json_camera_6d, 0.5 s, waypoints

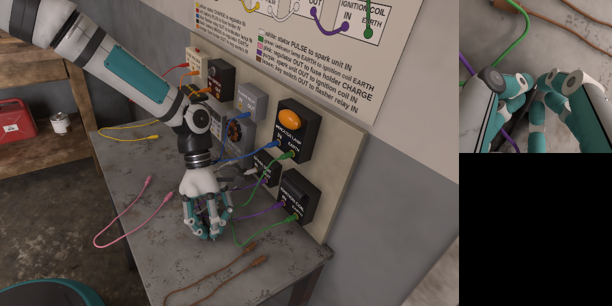R -43 175 658, 16 98 14, -98 17 -5, 20, tips 0 -18 147, 15 -5 147, 10 15 147, -9 15 147, -17 -7 147. Base. Camera 553, 5 -80 -59
{"arm": {"position": [-0.043, 0.175, 0.658], "rotation": [0.067, 0.127, -0.990, -0.985, 0.169, -0.045], "gripper": 0.020, "thumb": [0.000, -0.018, 0.147], "index": [0.015, -0.005, 0.147], "middle": [0.010, 0.015, 0.147], "ring": [-0.009, 0.015, 0.147], "little": [-0.017, -0.007, 0.147]}, "base": [0.000, 0.000, 0.000]}

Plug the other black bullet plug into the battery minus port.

{"arm": {"position": [-0.043, 0.176, 0.658], "rotation": [0.069, 0.125, -0.990, -0.984, 0.169, -0.047], "gripper": 0.000, "thumb": [0.000, -0.008, 0.142], "index": [0.004, -0.002, 0.140], "middle": [0.002, 0.003, 0.140], "ring": [-0.003, 0.004, 0.140], "little": [-0.004, -0.001, 0.140]}, "base": [0.000, 0.000, 0.000]}
